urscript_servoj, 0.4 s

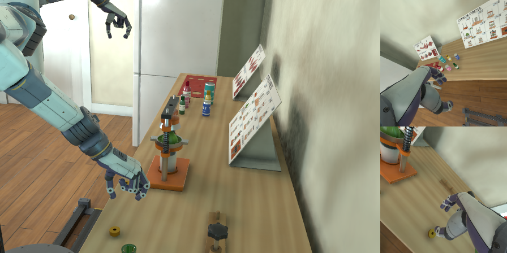R joints 56 112 -112 134 -1 -34 99, 269 -457 107, 0 0 -100, 95 -32 0, 48, tips 15 15 124, 24 79 126, 6 79 125, -10 40 66, -21 39 59. L joints 102 81 -84 127 75 -78 47, 471 328 383, 0 0 -100, -100 0 0, 52, tips 15 -13 124, 24 -80 125, 7 -80 125, -10 -40 66, -21 -39 60. Torso joints 762. Base. Camera 35 -1243 636, 43 82 -38, 90 -44 7
servoj([0.9837, 1.9504, -1.9477, 2.3365, -0.0255, -0.5999, 1.7210]) # right
rq_move(126) # right
set_thumb([0.015, 0.015, 0.124]) # right
set_index([0.024, 0.079, 0.126]) # right
set_middle([0.006, 0.079, 0.125]) # right
set_ring([-0.010, 0.040, 0.066]) # right
set_little([-0.021, 0.039, 0.059]) # right
servoj([1.7842, 1.4142, -1.4652, 2.2129, 1.3163, -1.3535, 0.8197]) # left
rq_move(116) # left
set_thumb([0.015, -0.013, 0.124]) # left
set_index([0.024, -0.080, 0.125]) # left
set_middle([0.007, -0.080, 0.125]) # left
set_ring([-0.010, -0.040, 0.066]) # left
set_little([-0.021, -0.039, 0.060]) # left
set_torso([0.762])
set_base([0.000, 0.000, 0.0000])

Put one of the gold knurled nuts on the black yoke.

servoj([1.1290, 1.9169, -2.2525, 2.1995, -0.3597, -0.5260, 1.9395]) # right
rq_move(127) # right
servoj([1.7835, 1.4137, -1.4660, 2.2108, 1.3157, -1.3526, 0.8182]) # left
rq_move(115) # left
set_base([0.000, 0.000, -0.0001])
